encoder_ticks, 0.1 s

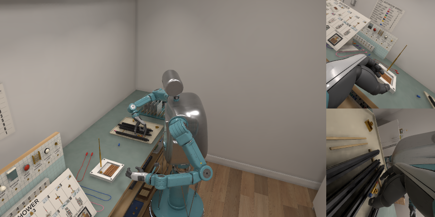R joints 56 64 -68 107 116 -81 -144, 344 -221 30, 14 53 -84, -97 25 0, 42, tips 15 8 125, 15 86 126, 6 44 74. L joints -28 15 38 126 101 -53 11, 348 303 111, 36 -89 -26, -93 -38 0, 31, tips 15 -23 125, 21 -70 125, 4 -70 125. Torso joints 252. Base. Camera 234 1442 1125, -4 -89 -46, -100 1 6
2685,2774,1278,3268,3365,1131,405,42,15,8,125,15,86,126,6,44,74,1724,2213,2478,3484,3194,1443,2176,31,15,-23,125,21,-70,125,4,-70,125,252,0,0,2048

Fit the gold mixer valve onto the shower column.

2706,2776,1250,3268,3371,1142,401,42,15,8,125,15,86,126,6,44,74,1723,2213,2479,3486,3195,1443,2178,31,16,-23,125,21,-70,125,4,-69,125,251,0,0,2048
